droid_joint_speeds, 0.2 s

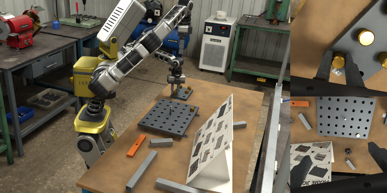R joints 134 -5 -92 48 -51 113 -119, 401 43 448, 0 0 -100, 0 100 0, 110. L joints 66 75 -77 101 -98 81 -51, 403 398 34, 0 0 -100, 98 22 0, 24. Torso joints 431. Base. Camera 344 -1489 915, -6 90 -44, 99 9 4

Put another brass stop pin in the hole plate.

[0.00, 0.01, 0.00, 0.02, 0.00, 0.00, 0.01, 0.00, 0.07, 0.03, 0.06, 0.05, 0.05, 0.12, 0.01, 0.87, 0.000, 0.000, 0.000, 0.00]
